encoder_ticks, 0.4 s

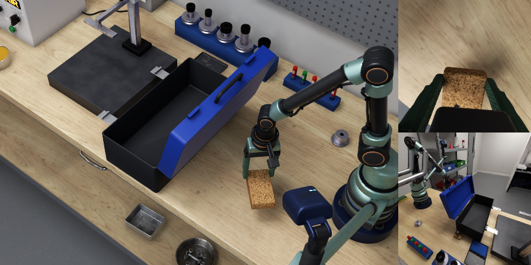R joints -23 7 135 38 69, 277 120 94, 0 0 -100, -72 -70 0, 61. Camera -148 974 1396, 38 -51 -77, -79 -61 2
1781,2126,3581,2484,2837,61

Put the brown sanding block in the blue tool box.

1791,2030,3551,2609,2828,51
